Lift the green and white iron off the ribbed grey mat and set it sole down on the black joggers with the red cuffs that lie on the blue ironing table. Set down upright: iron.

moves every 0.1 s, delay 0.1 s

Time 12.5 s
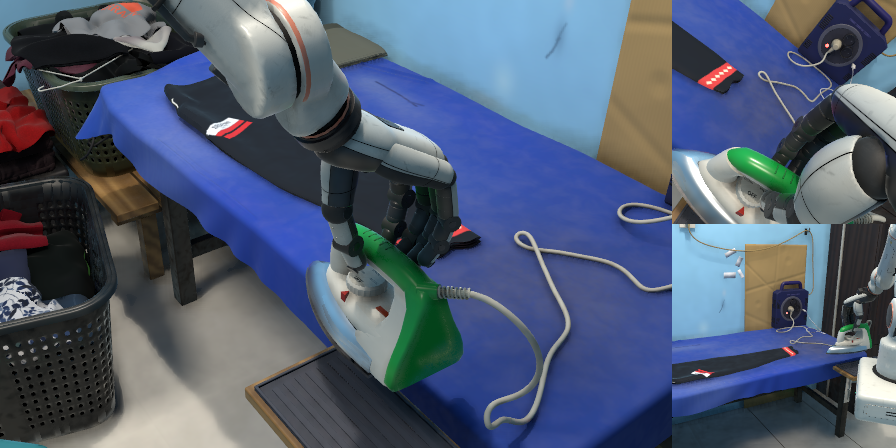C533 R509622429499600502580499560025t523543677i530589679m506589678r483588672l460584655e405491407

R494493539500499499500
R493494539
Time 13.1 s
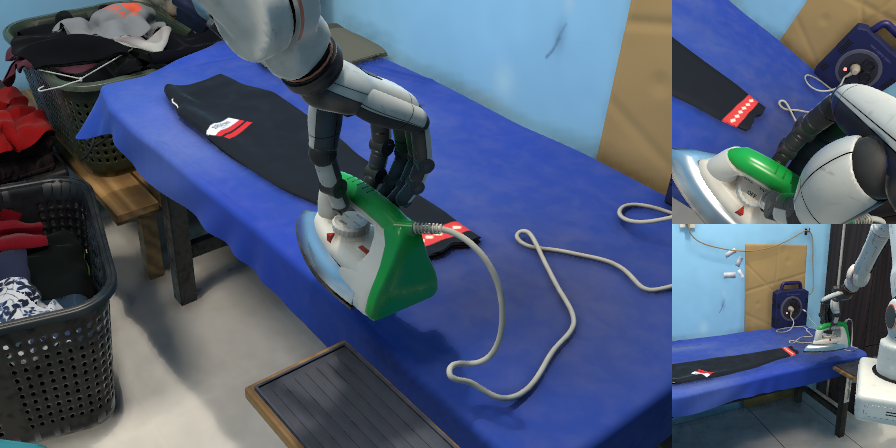C533 R505620456500600502580499561025t523543676i530589679m506589678r483588672l460584655e402489417

R494497542
R493497543500499500500
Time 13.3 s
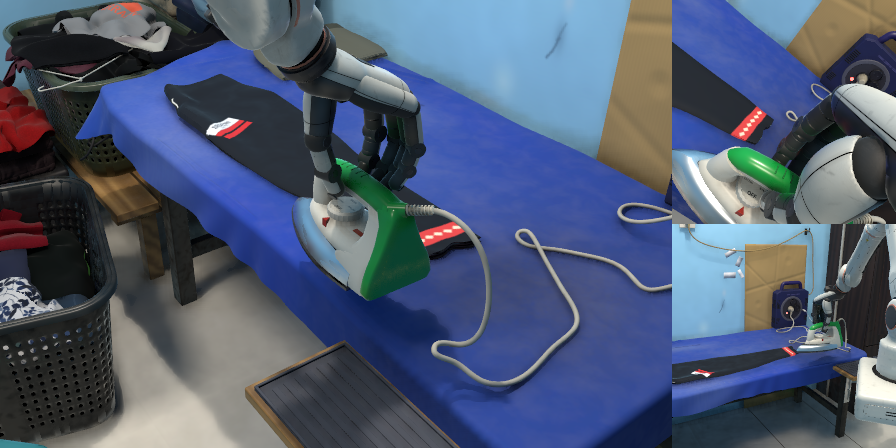C533 R504620465500600502579499561025t523543676i530589679m506589678r483588672l460584655e402490421

R491497543
R493497543
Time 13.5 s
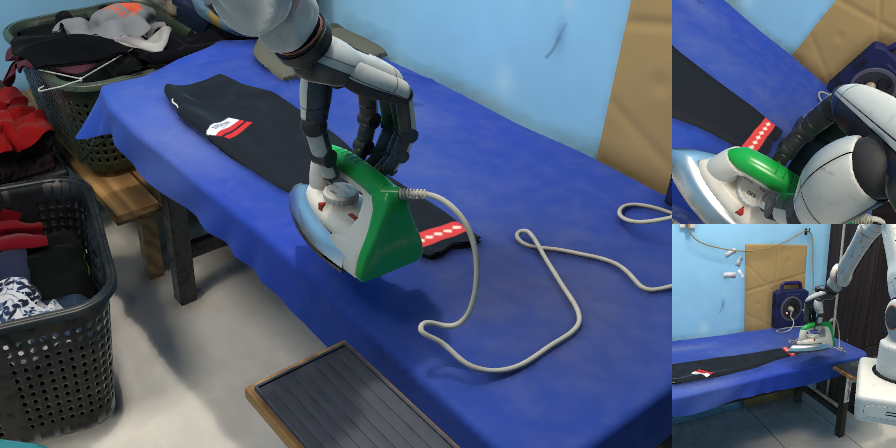C533 R503621475499600501579500562025t523543676i530589679m506589678r483588672l460584655e402490424

R494497544501499499500t499530489i499480493m500491496
R494499543
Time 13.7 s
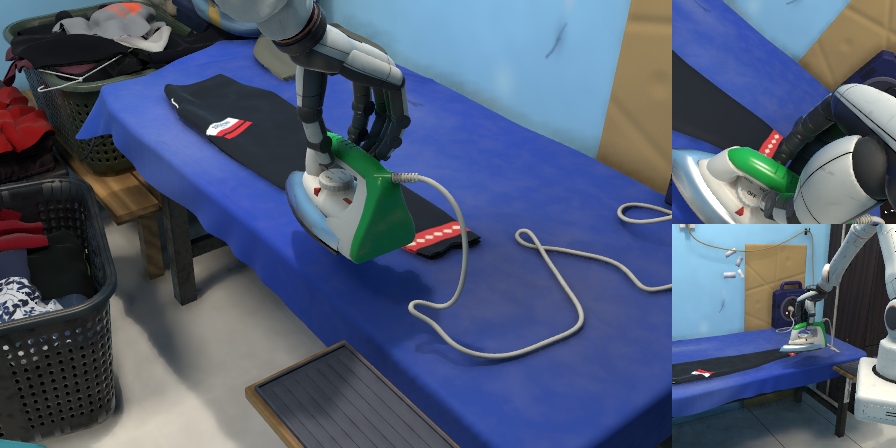C533 R501621484500600501579500562025t523543676i530589679m506589678r483588672l460584655e402491428

R493499542501499500500
R493498541
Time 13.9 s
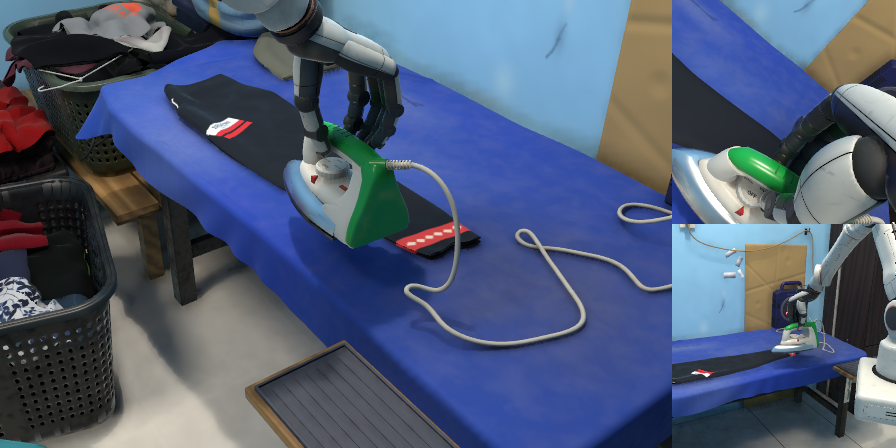C533 R500622494500600501578500562025t523543676i529589679m505589678r483588672l460584655e402493432

R492498540501499499500
R493499540
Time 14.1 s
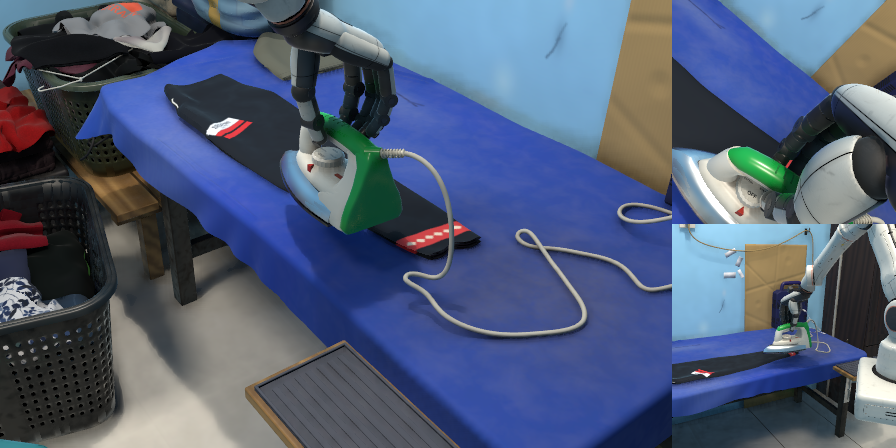C533 R499622503499600501578500563025t523543676i529589679m505589678r483588672l460584655e403494436

R493501537501499499500t498530490
R493501536
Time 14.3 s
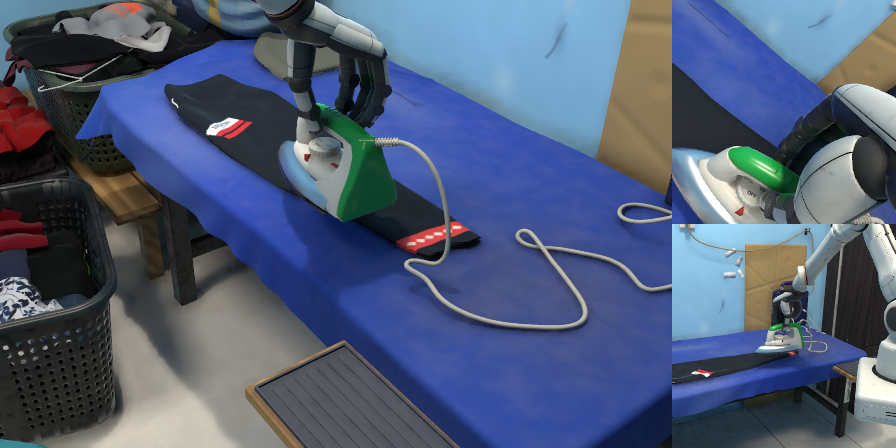C533 R497623512500600501578499563025t523543676i529589679m505589678r483588672l460584655e403496440

R493500535501499500500
R493500535
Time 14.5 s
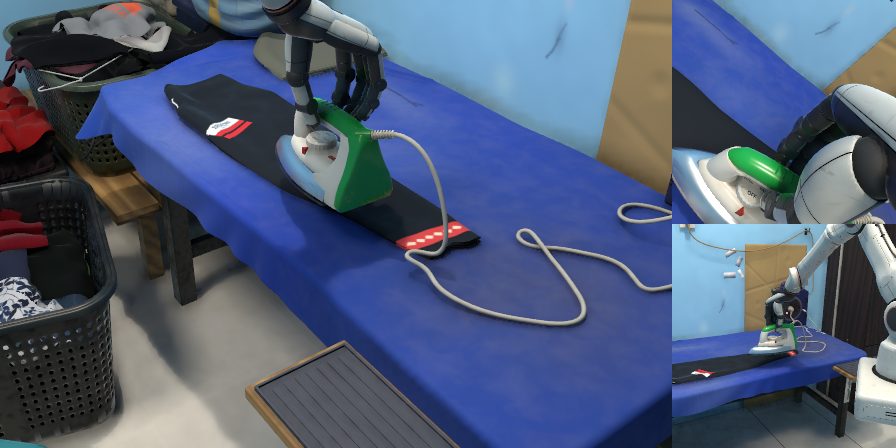C533 R496625520499600501577500563025t522543676i529589679m505589678r483588672l460584655e404499444

R494500533501499499500
R494501532
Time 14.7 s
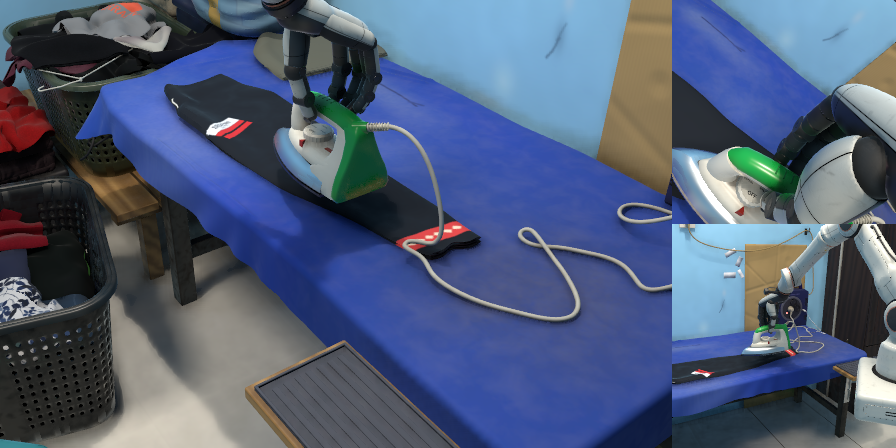C533 R495626527499600501577500564025t522543676i529589679m505589678r483588672l460584655e404501448

R494501530501499499500
R494502528
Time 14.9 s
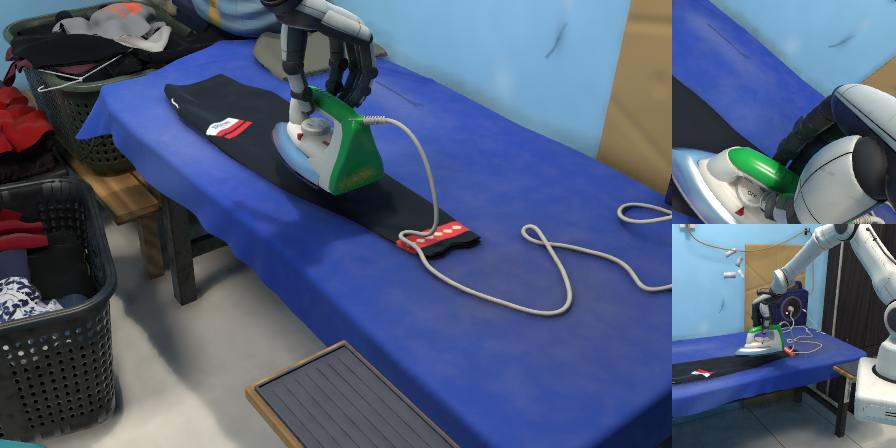C533 R494627535499600502577500564025t522543676i529589679m505589678r483588672l460584655e405504452

R495502525
R495502522
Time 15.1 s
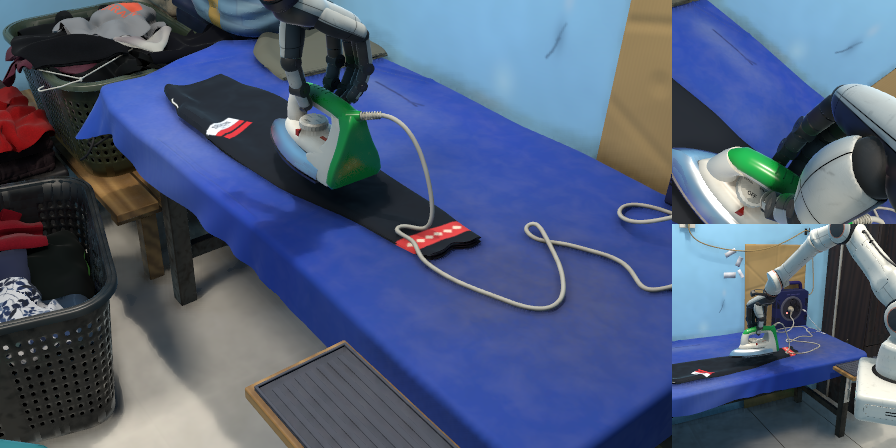C533 R493628541499600502576500564025t522543676i529589679m505589678r483588672l460584655e405507455

R496502520501499499500
R496503518
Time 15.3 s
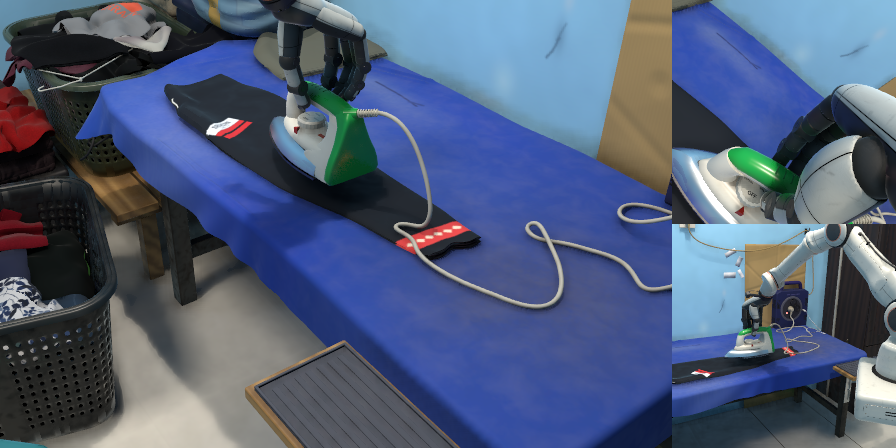C533 R492629546499600502576499565025t522543676i529589679m505589678r483588672l460584655e405509458

R497504515
R498503512
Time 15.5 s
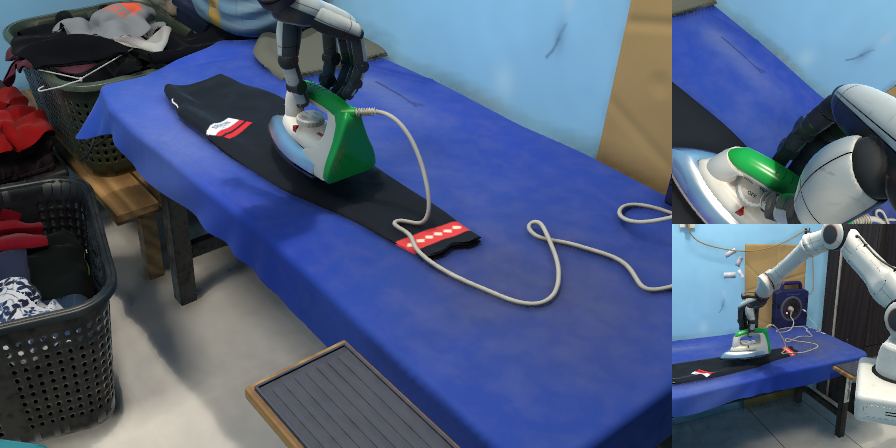C533 R491631550500600502576499565025t522543676i529589679m505589678r483588672l460584655e405512461

R497502510
R498502506
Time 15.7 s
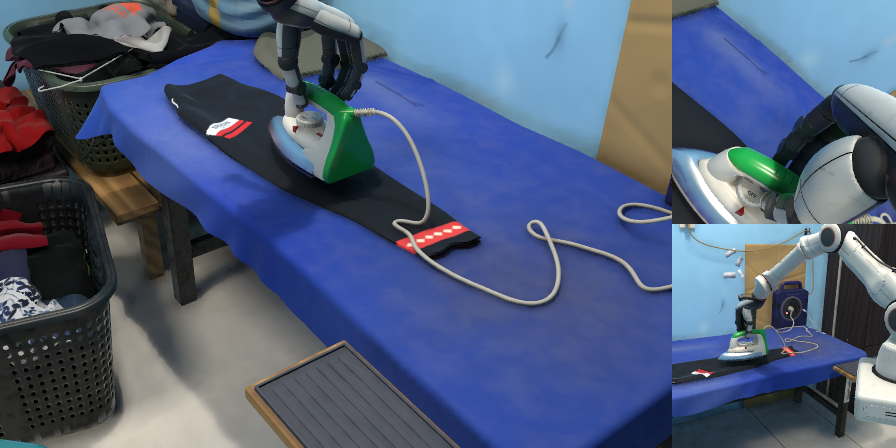C533 R491633552500600502576499565025t522543676i529589679m505589678r483588672l460584655e406514462

R499502504t497530489
hold
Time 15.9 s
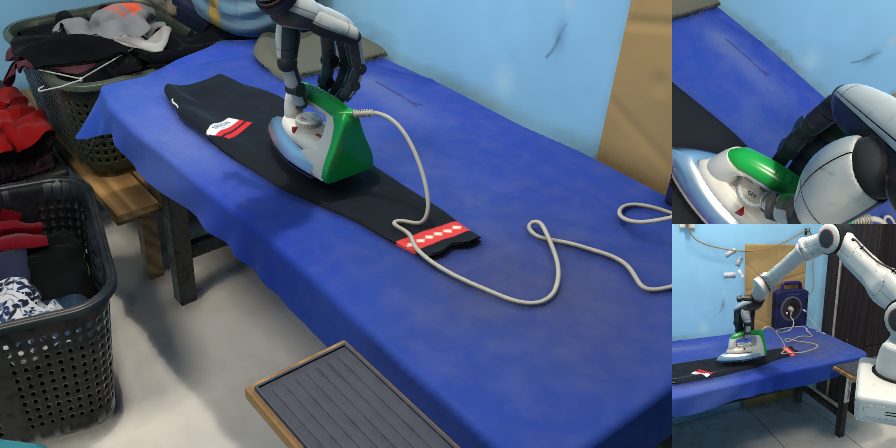C533 R491634554500600502576499565025t522543676i529589679m505589678r483588672l460584655e406515463

hold
R499495499
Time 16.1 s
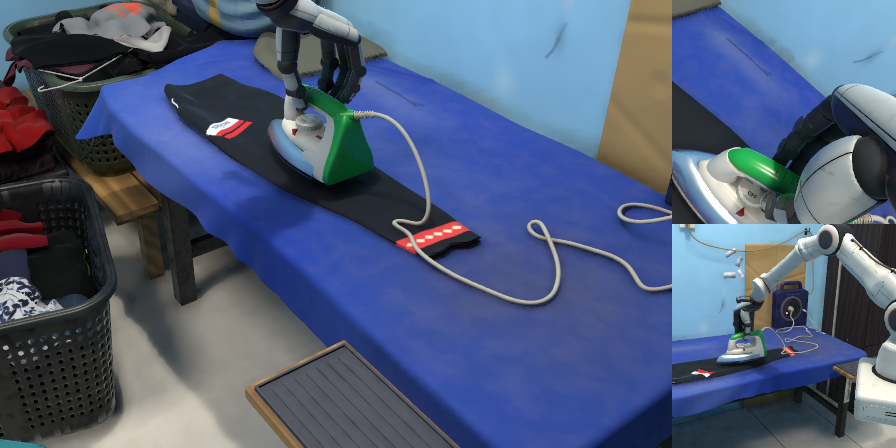C533 R491634554500600502576499565025t521543676i529589679m505589678r483588672l460584655e406516464

hold
hold
hold
